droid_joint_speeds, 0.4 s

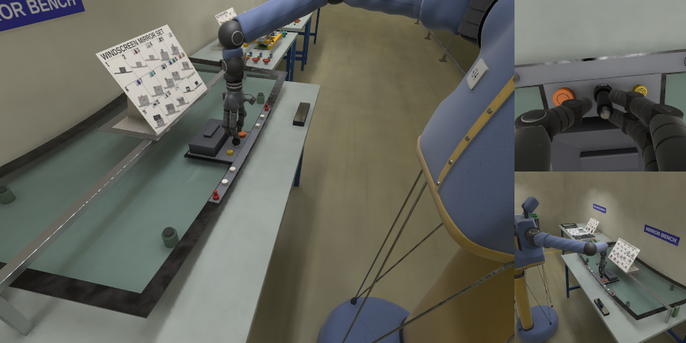R joints 92 55 -109 99 -72 -1 56, 744 -416 107, 0 1 -100, 21 98 1, 22, tips 0 -23 177, 15 22 178, -15 21 178. Torso joints 828. Base. Camera 444 540 701, 17 -76 -63, -98 -22 0

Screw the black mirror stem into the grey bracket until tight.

[0.05, -0.03, -0.12, -0.02, 0.09, 0.03, -1.78, 0.86, 0.000, 0.000, 0.000, 0.000, 0.000, 0.000, 0.000, 0.000, 0.000, 0.018, 0.000, 0.000, 0.000]
